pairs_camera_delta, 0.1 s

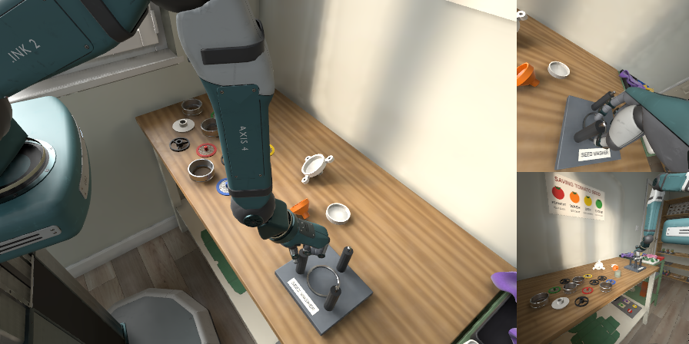R 103 183 674, 0 69 72, 100 -2 2, 10, tips 5 29 125, 25 64 125, 7 45 70. Camera 718, 0 -69 -72

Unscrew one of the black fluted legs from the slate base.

position x=+0 y=+0 z=+0 grip=+4 thumb thumb_x=+11 thumb_y=-2 thumb_z=+0 index index_x=-10 index_y=+1 index_z=+0 middle middle_x=+0 middle_y=+0 middle_z=-1
